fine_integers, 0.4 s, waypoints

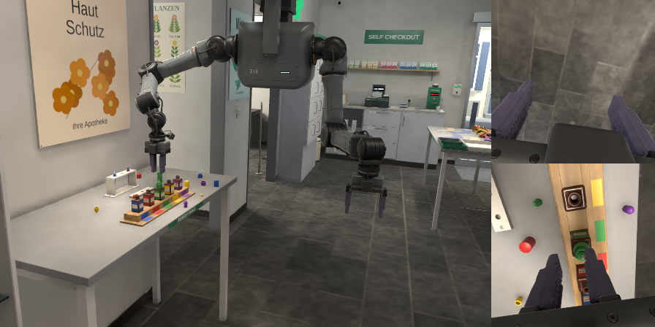R 307 -412 1037, 0 0 -100, 3 100 0, 30. L 465 420 1026, 0 0 -100, 0 -100 0, 94. Base. Camera 1745 387 1473, -93 -27 -24, -29 96 3
30650,-41248,103724,-448,-31392,-26,2972,46520,41992,102574,31413,0,2,9400,0,0,0

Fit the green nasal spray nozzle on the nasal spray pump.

27334,-44132,100145,11862,-29050,-14,2972,46504,41981,102577,31416,4,1,9400,0,1,-1
